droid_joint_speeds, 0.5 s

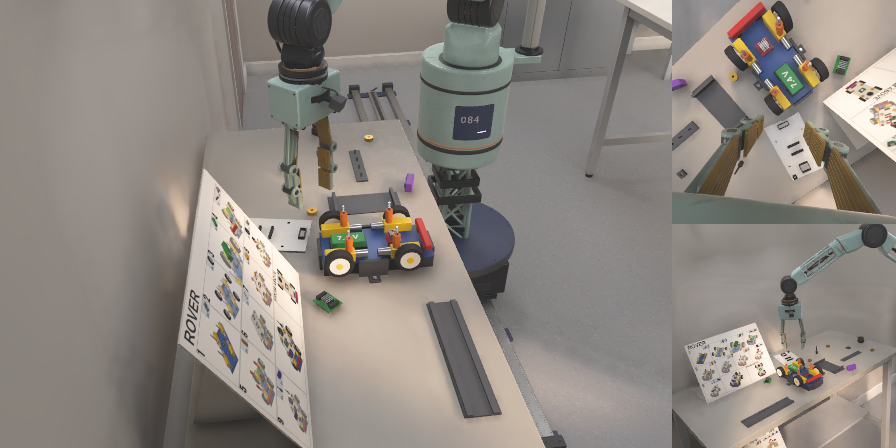R joints 36 48 73 0 59 -81, 790 -547 141, 0 0 -100, 70 -71 0, 80. Torso joints 104. Base. Camera 1847 -574 798, -81 6 -58, 9 100 -3

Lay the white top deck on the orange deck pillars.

[0.17, 0.21, -0.15, -0.01, -0.06, -1.12, 0.23, 0.000, 0.000, 0.000, 0.000]
